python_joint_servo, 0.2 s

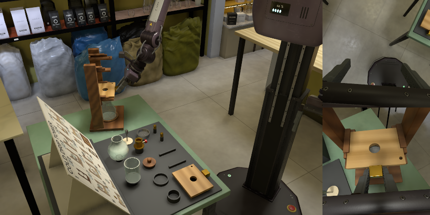R joints -35 89 -27 91 2 -29 127, 343 -628 170, 45 -45 -77, -71 -70 0, 27. L joints -55 23 -14 144 18 -67 9, 254 199 255, 34 -1 -94, 0 -100 1, 110. Torso joints 897. Base. Camera 1144 289 866, -64 -53 -56, -63 77 0
right.servo_j([-0.604, 1.557, -0.476, 1.597, 0.043, -0.501, 2.216])
right.gripper.move(0.027)
left.servo_j([-0.954, 0.403, -0.241, 2.517, 0.321, -1.172, 0.151])
left.gripper.move(0.110)
torso.move(0.897)
base.move(0.000, 0.000, 0.000)

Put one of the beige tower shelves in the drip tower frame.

right.servo_j([-0.601, 1.550, -0.473, 1.595, 0.040, -0.503, 2.211])
right.gripper.move(0.038)
